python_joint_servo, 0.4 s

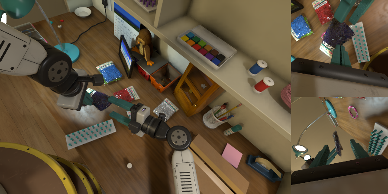R joints 50 106 84 100 -42 58 -147, 525 95 891, -29 93 -24, -24 -31 -92, 64. L joints -52 26 -55 138 22 17 111, 467 162 911, 19 10 -98, -75 -63 -21, 2. Camera 409 -117 1393, 42 29 -86, 73 -68 13
right.servo_j([0.868, 1.850, 1.471, 1.745, -0.729, 1.020, -2.573])
right.gripper.move(0.064)
left.servo_j([-0.914, 0.457, -0.958, 2.401, 0.380, 0.290, 1.941])
left.gripper.move(0.002)

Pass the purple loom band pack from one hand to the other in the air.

right.servo_j([0.829, 1.861, 1.438, 1.772, -0.759, 0.942, -2.543])
left.servo_j([-0.916, 0.456, -0.959, 2.402, 0.379, 0.288, 1.942])
